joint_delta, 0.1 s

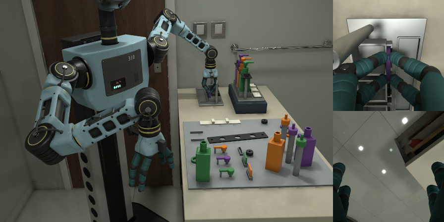R joints 55 45 -44 104 70 -114 -44, 470 -231 187, 0 0 -100, 0 100 0, 112, tips 19 -66 131, 19 66 131, -19 66 131, -19 -66 131. L joints 56 131 -103 98 112 -51 -5, 87 649 73, 0 0 -100, -77 -63 0, 0, tips 19 8 130, 19 -8 130, -19 -8 131, -19 8 130. Torso joints 727. Base. Camera 987 -733 720, -61 67 -43, 76 65 -4

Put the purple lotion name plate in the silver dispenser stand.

L500497497499499503502500t500486493i500523486m500523487r500478487 B500500500
